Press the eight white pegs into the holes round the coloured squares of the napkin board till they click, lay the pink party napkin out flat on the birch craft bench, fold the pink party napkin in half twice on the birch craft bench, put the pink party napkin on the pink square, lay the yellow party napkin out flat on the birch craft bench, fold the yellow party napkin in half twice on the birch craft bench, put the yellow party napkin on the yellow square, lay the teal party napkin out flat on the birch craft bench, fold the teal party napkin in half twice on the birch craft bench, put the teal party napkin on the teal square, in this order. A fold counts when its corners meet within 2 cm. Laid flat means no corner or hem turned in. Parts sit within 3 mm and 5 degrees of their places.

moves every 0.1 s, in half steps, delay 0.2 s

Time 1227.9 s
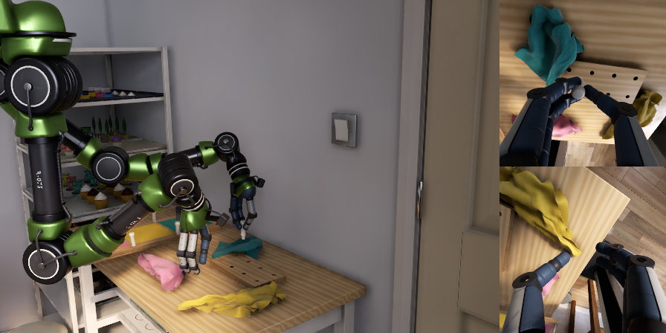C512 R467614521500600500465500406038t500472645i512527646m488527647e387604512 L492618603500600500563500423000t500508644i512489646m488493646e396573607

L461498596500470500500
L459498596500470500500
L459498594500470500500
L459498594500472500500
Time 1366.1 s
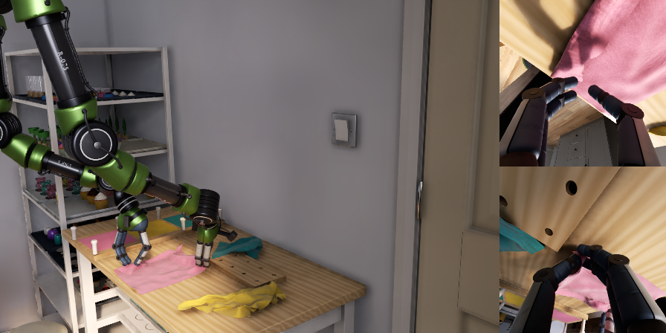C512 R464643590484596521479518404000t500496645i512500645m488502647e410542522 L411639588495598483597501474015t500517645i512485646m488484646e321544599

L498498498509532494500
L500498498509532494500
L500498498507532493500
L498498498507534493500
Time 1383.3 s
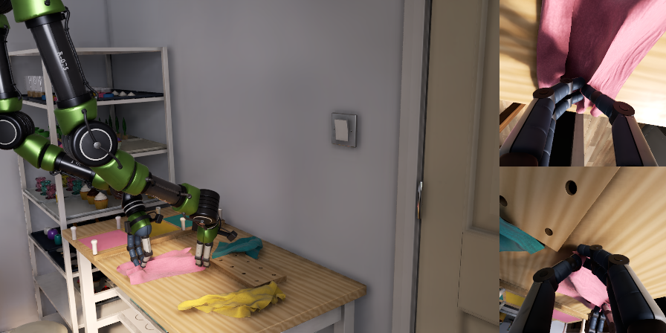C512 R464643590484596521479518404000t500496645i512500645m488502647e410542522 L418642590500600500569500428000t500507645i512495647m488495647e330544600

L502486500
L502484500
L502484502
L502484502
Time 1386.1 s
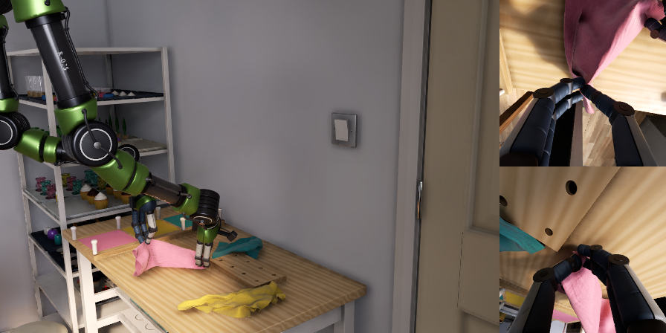C512 R464643590484596521479518404000t500496645i512500645m488502647e410542522 L422624592500600500569500427000t500506645i512495647m488495647e327544600

hold
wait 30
L494504501
L489512502
L483520503
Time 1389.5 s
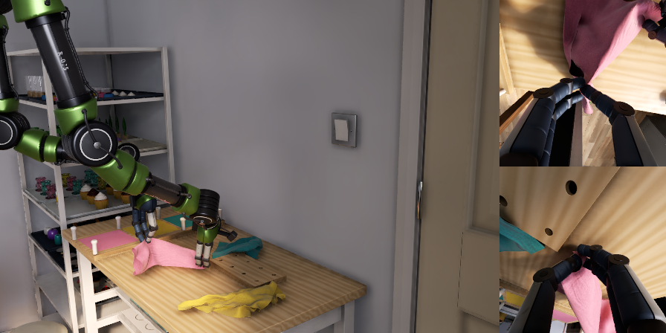C512 R464643590484596521479518404000t500496645i512500645m488502647e410542522 L422624592500600500569500427000t500506645i512495647m488495647e327544600

L481524502
L479526502
L479528504
L479530504
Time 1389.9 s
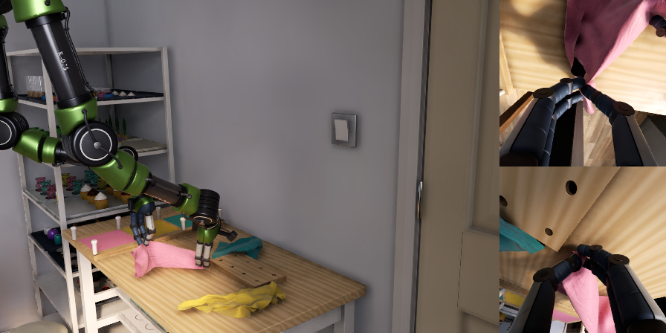C512 R464643590484596521479518404000t500496645i512500645m488502647e410542522 L420627593500600500569500427000t500506645i512495647m488495647e326544600

L481530502
L482532498
L484532497
L487532493
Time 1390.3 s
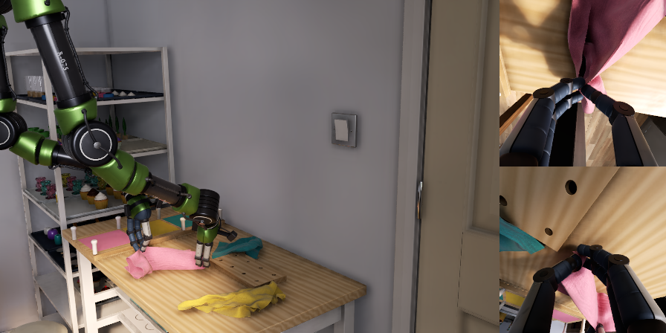C512 R463643590484596521479518404000t500496645i512500645m488502647e410542522 L417632593500600500569500427000t500507645i512495647m488495647e325544599

L490532488
L493532484
L497530483
L500528480
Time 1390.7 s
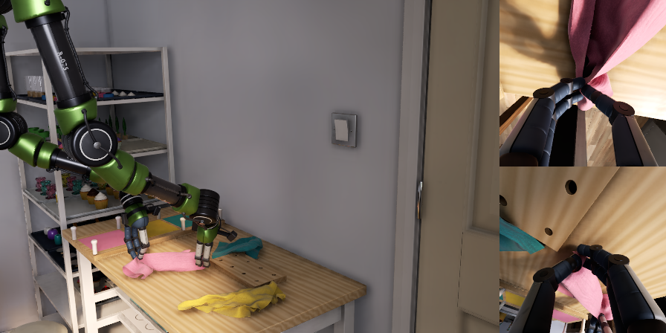C512 R463643590484596521479518404000t500496645i512500645m488502647e410542522 L415637592500600500569500427000t500507645i512495647m488495647e325544600

L503524476
L505520473
L510516471
L509510475
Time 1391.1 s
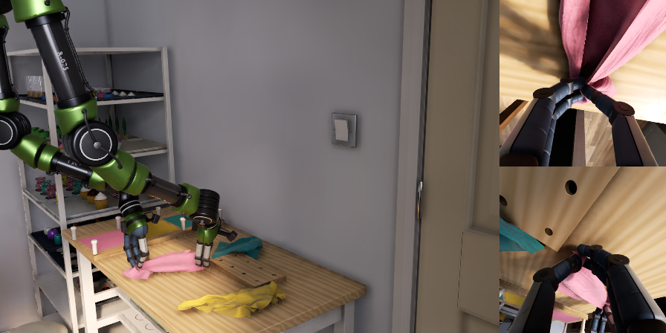C512 R463643590484596521479518404000t500496645i512500645m488502647e410542522 L415642589500600500569500427000t500507645i512495647m488495647e328544600

L508506481
L504504489
L501502494
hold
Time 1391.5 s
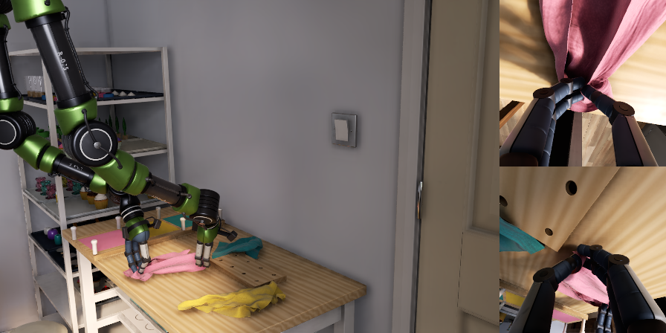C512 R464643590484596521479518404000t500496645i512500645m488502647e410542522 L417645585500600500569500427000t500507645i512495647m488495647e331544599

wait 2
Lt500492497
Lt500501498i500498499m500498499
Lt500516500i500483500m500483500
Lt500526500i500475500m500475500
Lt500525501i500475501m500475501
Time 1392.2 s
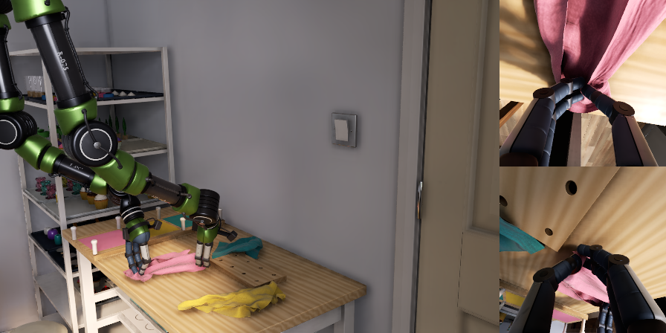C512 R464643590484596521479518404000t500496645i512500645m488502647e410542522 L418645584500600500569500427000t500507645i512495647m488495647e332544599

hold
Lm500492500
Lt500503500i500495500
hold
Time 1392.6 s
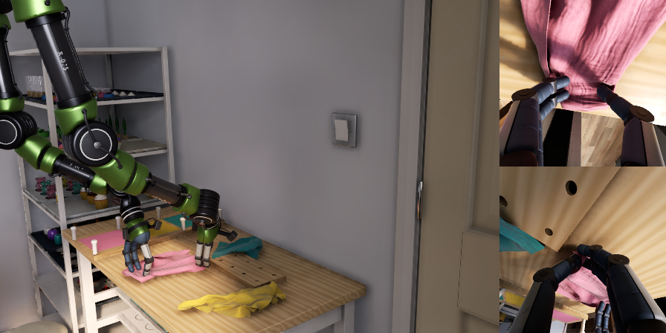C512 R464643590484596521479518404000t500496645i512500645m488502647e410542522 L418645584500600500569500427044t500532646i512471647m488470647e332544599

hold
Li500500499
Lm500498500
Li500501500
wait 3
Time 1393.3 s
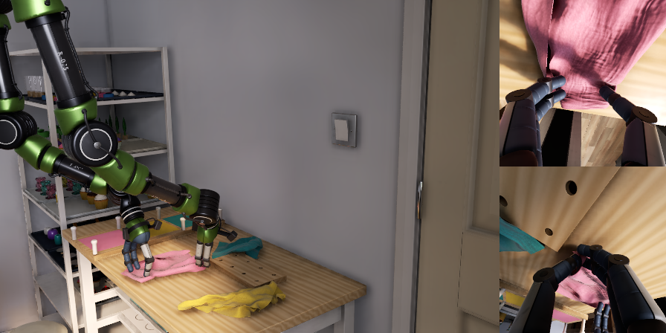C512 R464643590484596521479518404000t500496645i512500645m488502647e410542522 L418645584500600500569500427050t500534646i512467647m488467647e332544599

L500480502t500508500i500491500m500492500
L503460507t500517500i500483500m500484500
L510444522t500524500i500476500m500477500
L516438542500498500500t500523500i500476500m500477500
L522438562502496500500
L528440575i500492499
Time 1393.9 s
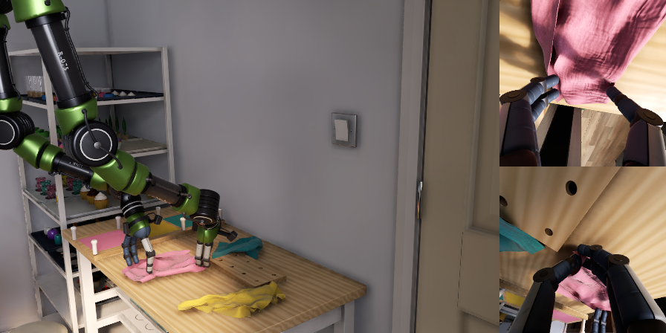C512 R464643590484596521479518404000t500496645i512500645m488502647e410542522 L418640586501600500569499427078t500549646i512453647m488453647e329544600

L529446579502496502500
L531450580500496502500
L532450578500496500500
L528452575500496500500
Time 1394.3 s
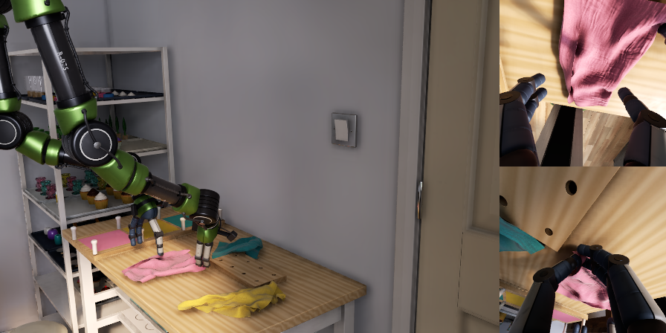C512 R464643590484596521479518404000t500496645i512500645m488502647e410542522 L423630597500600500570500429108t500563646i512438647m488438647e330544600

L524458566502496500500
L516468552
L508480532
hold
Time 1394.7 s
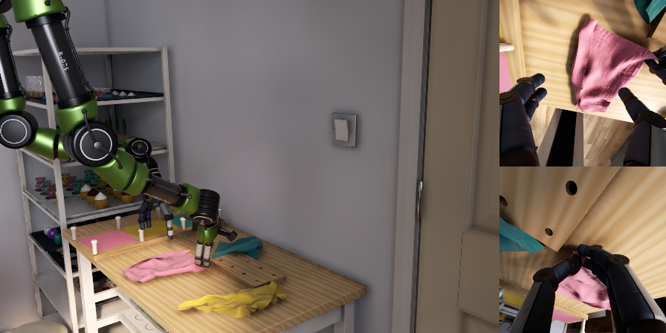C512 R464643590484596521479518404000t500496645i512500645m488502647e410542522 L428622610500600500572500431109t500563646i512437646m488438647e334544601

hold
hold
hold
L511508506t500493500i500509500m500507500
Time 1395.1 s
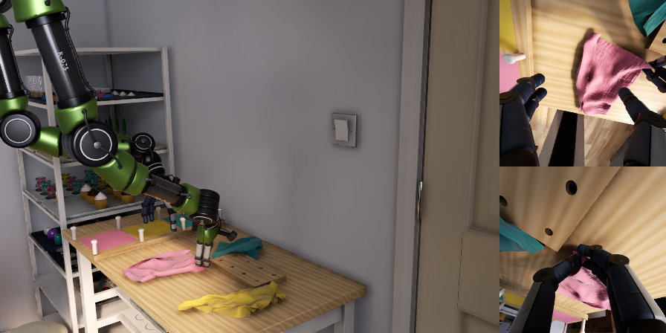C512 R464643590485596521479518404000t500496645i512500645m488502647e410542522 L429620614500600500572500431109t500563646i512437646m488438647e336544602

L524520515t500489500i500513500m500511500
L537536528t500489499i500513500m500511499
L546546534t500489499i500512500m500511499
L549550538498498500500t500489500i500513500m500511500
L549548538t500487500i500512500m500513500
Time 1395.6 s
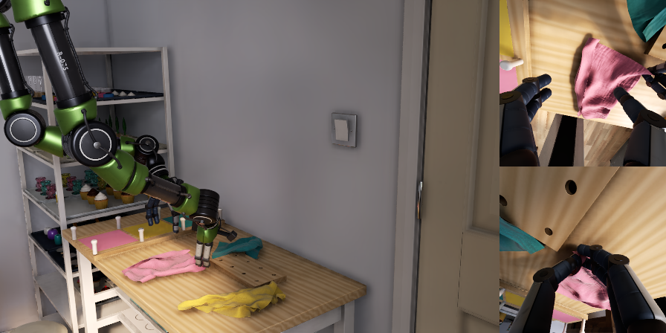C512 R463643590485596521479518404000t500496645i512500645m488502647e410542522 L432623616500600500572500431090t500554646i512448646m488447647e340543604

L544538535t500496500i500503500m500503500
L533528529t500485498i500510499m500512499
L519516516t500495500i500504500m500505500
Lt500486498i500511499m500511499
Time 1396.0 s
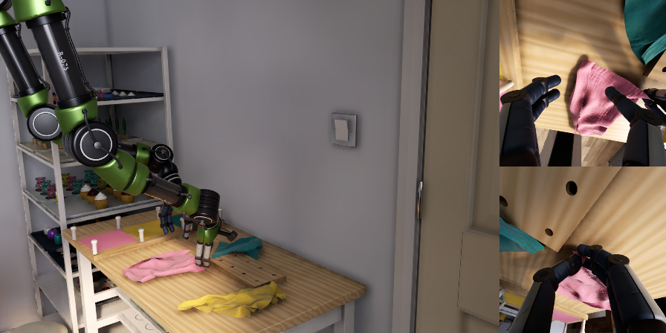C512 R464643590485596521479518404000t500496645i512500645m488502647e410542522 L441631623499600499573500432065t500542645i512460646m488459646e354540609

Lt500502501i500500501m500501501
hold
Lm500497501
Li500498500
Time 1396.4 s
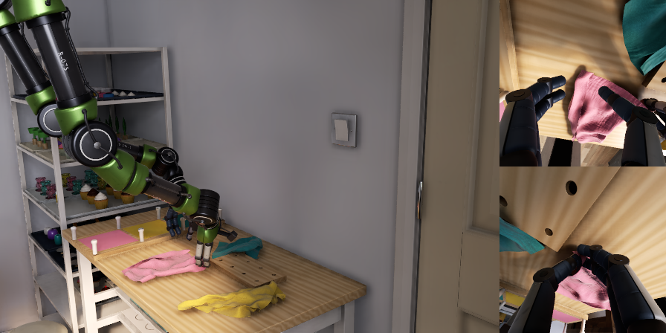C512 R464643590485596521479518404000t500496645i512500645m488502647e410542522 L443633625500600500573500432047t500531644i512468646m488467646e358538611

L500498500
R498498500e496508497 Le498508500
R498496500e491518494 Le492518498
Re485528491 Le487530495
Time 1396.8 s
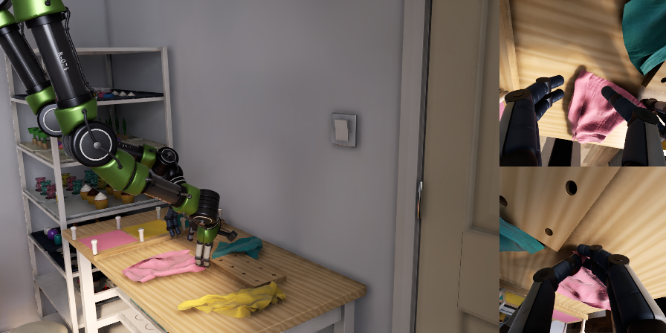C512 R464643590485596521479518404000t500496645i512500645m488502647e410542522 L444633625500600500573500432055t500537646i512465647m488464647e358538611

Re482536488 L496496499e485538495
Re478544486 Le483546495
Re478550486 Le483552495
Re478554486 Le483556495
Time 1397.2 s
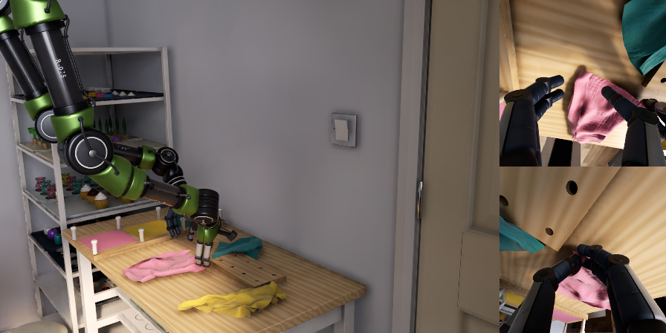C512 R463643590484596521479518404000t500496645i512500645m488502647e407546521 L443633625500600500573500432055t500537646i512464647m488464647e356542610

Re478556486 Le485558495
Re480556488 Le487556495
Re484552489 Le489554496
Re487548491 L498500500e493548496
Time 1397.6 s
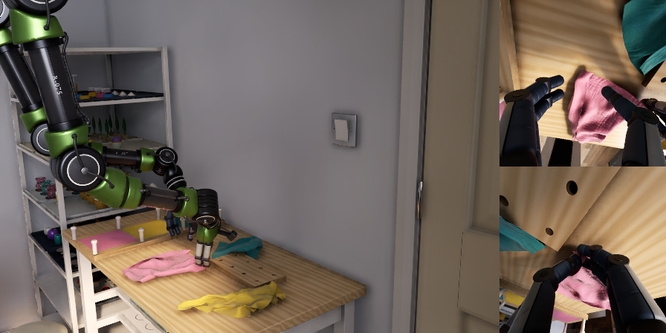C512 R464643590485596521479518404000t500496645i512500645m488502647e403555518 L443633625500600500573500432055t500537646i512464647m488464647e353551609

R498500500e491540494 Le494542499
Re493534495 Le496534499
hold
hold
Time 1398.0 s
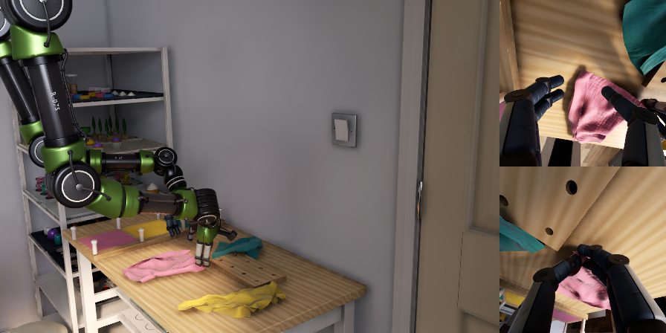C512 R463643590485596521479518404000t500496645i512500645m488502647e400563516 L443633625500600500573500432055t500537646i512464647m488464647e351560608

hold
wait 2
L502510498500502500500t500495500i500505500m500505500
L509520498
L513530498500504498500t500495500i500505500m500505500
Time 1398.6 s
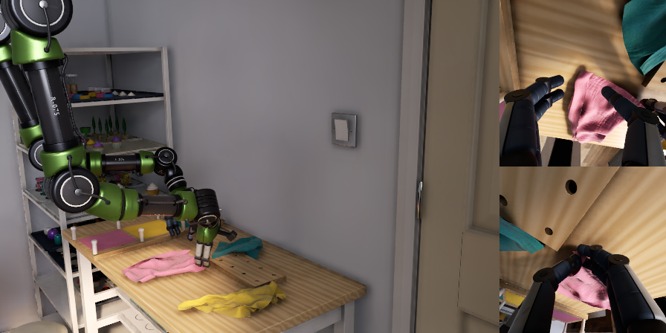C512 R463643590484596521479518404000t500496645i512500645m488502647e400565516 L443633625500600500573500432055t500537646i512464647m488464647e350562608

L516538501502506498500t500495499i500504499m500504499
L514544501t500487497i500510498m500510498
L510544502t500499500i500501500m500501500
L504538501500502500500
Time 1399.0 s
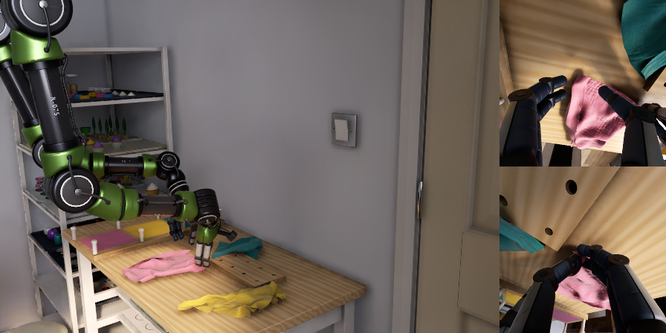C512 R463643590485596521479518404000t500496645i512500645m488502647e400565516 L445638625500600500571500430045t500532645i512469647m488469647e354561609

L502530500i500496501
L500518500
hold
Lt500501500
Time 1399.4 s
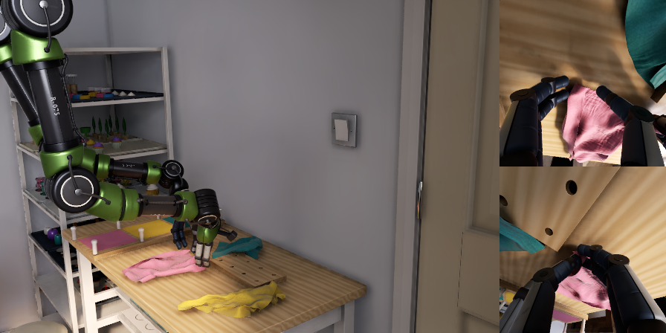C512 R463643590485596521479518404000t500496645i512500645m488502647e400565516 L447645625500600500570500429041t500530645i512471646m488471647e358560610

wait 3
L498500498
L498502500
hold
L498504500
L498498500m500499500
hold
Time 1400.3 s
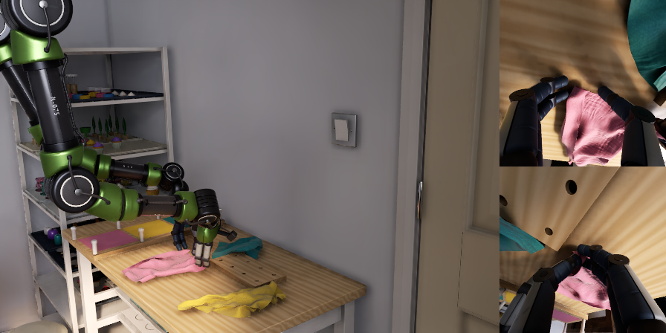C512 R463643590485596521479518404000t500496645i512500645m488502647e400565516 L447646625500600500570500429043t500531645i512471646m488471647e358560611

hold
hold
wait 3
L495498503
L493498507
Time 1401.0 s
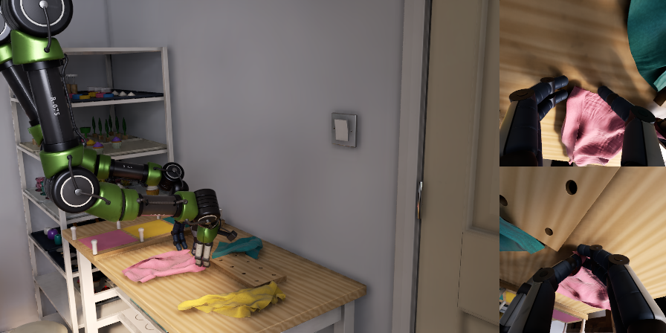C512 R463643590484596521479518404000t500496645i512500645m488502647e400565516 L447646625500600500570500429044t500531645i512470647m488470647e358560611

L490498508
L490498508
L490498510
L490498510
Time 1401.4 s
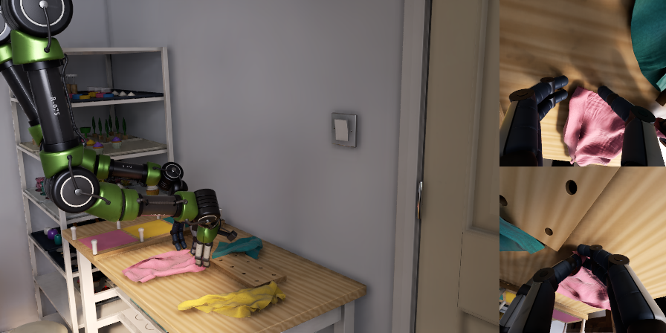C512 R463643590484596521479518404000t500496645i512500645m488502647e400565516 L446646626500600500570500429044t500531645i512470647m488470647e358560611

L490498510
L490498510
L488498510
L488498508
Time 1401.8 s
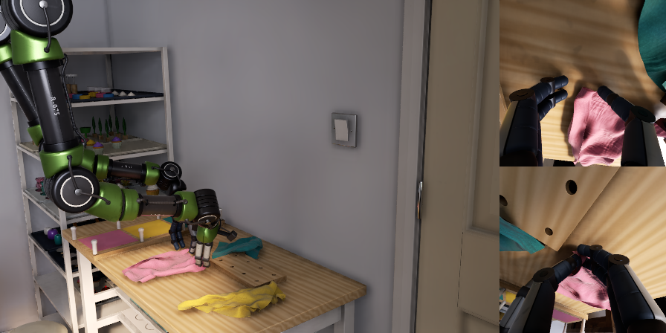C512 R463643590484596521479518404000t500496645i512500645m488502647e400565516 L445646628500600500570500429044t500531645i512470647m488470647e357560611

L488498508
L490498508
hold
hold
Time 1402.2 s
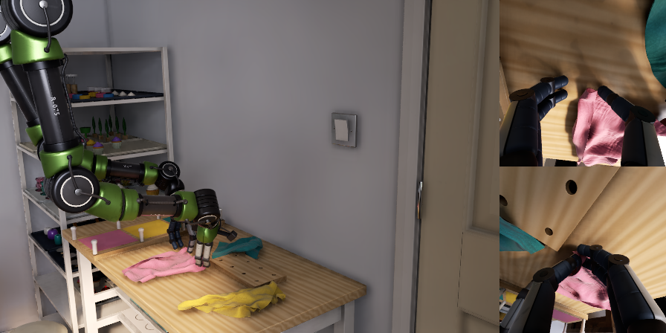C512 R463643590484596521479518404000t500496645i512500645m488502647e400565516 L443646629500600500570500429044t500531645i512470647m488470647e355561611

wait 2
L496494501
L494490501
L491488504
L491488504
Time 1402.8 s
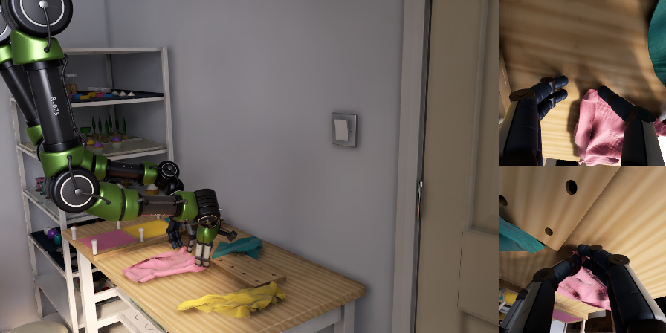C512 R463643590484596521479518404000t500496645i512500645m488502647e400565516 L443645630500600500570500429044t500531645i512470647m488470647e355561611

L491488506
L491488506
L490490508
L490492510
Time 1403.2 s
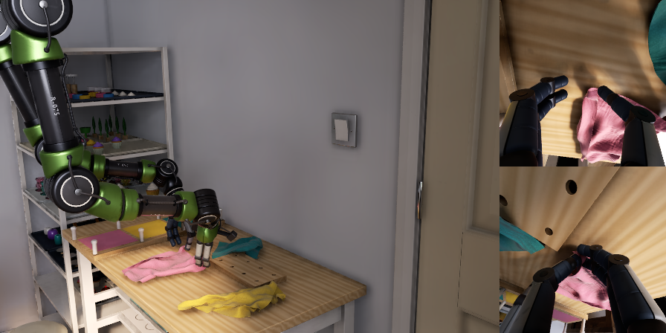C512 R463643590484596521479518404000t500496645i512500645m488502647e400565516 L441644631500600500570500429044t500531645i512470647m488470647e353561611

hold
hold
hold
L498498500
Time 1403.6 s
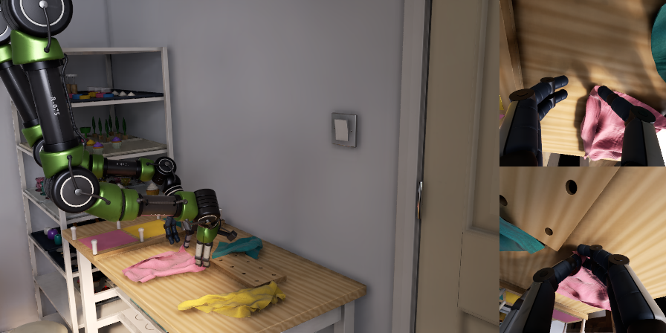C512 R463643590484596521479518404000t500496645i512500645m488502647e400565516 L440642632500600500570500429044t500531645i512470647m488470647e352562611

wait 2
L501500494t500492500i500508500m500508500
L504502489t500488500i500512500m500512500
L505506485t500488500m500512500
L503506486t500492498i500506499m500506499
